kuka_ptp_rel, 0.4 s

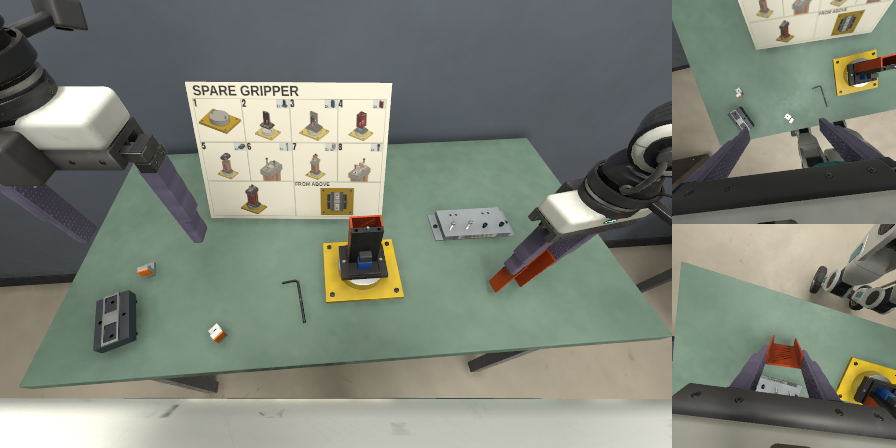R joints 109 73 -119 120 -91 78 33, 373 -339 924, 0 -1 -100, -21 98 -1, 57. L joints 115 61 -94 128 -69 97 -113, 334 238 1079, 0 0 -100, 0 -100 0, 128. Torso joints 398. Base. Head 0 54. Camera 143 0 1357, 58 0 -81, 0 -100 0

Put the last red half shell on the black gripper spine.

R: PTP_REL {A1 -0.22, A2 -2.29, A3 1.26, A4 1.19, A5 0.70, A6 0.39, A7 -7.69}
R: GRIP(47.4)
L: PTP_REL {A1 -0.02, A2 0.05, A3 -0.01, A4 -0.01, A5 -0.02, A6 0.00, A7 -0.06}
